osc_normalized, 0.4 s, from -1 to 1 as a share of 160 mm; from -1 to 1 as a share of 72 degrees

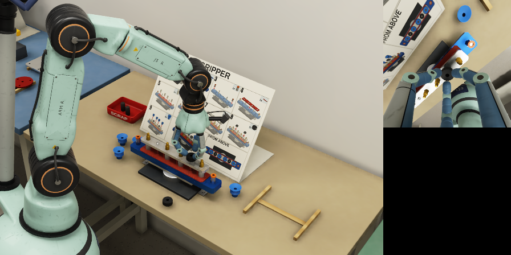R 337 -96 982, -1 0 -100, -89 -46 1, 23, tips 0 -21 146, 17 9 145, -16 9 145. Base. Camera -428 -1112 1966, 49 65 -58, 81 -59 2

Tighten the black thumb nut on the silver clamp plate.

[-0.003, 0.002, 0.002, 0.005, -0.002, 0.721, 0.61, 0.000, 0.000, 0.000, 0.000, 0.000, 0.000, -0.007, 0.000, 0.005, 0.000, 0.000, 0.000]
